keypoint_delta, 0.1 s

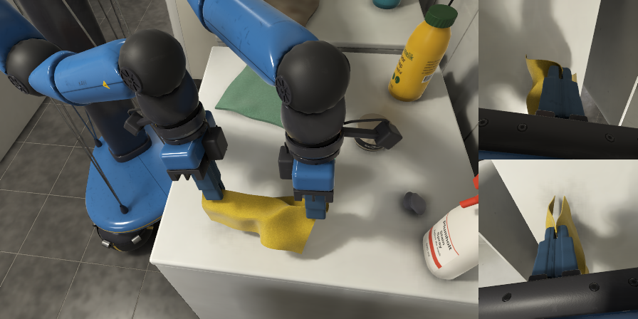R -62 454 260, 22 95 -22, 20 18 96, 3. L 95 455 225, 13 97 -21, -20 -18 -96, 3. Camera 554, -4 82 57, 100 5 0

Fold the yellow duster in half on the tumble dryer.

R503501514497497490496498481 L511501514482496483484501490
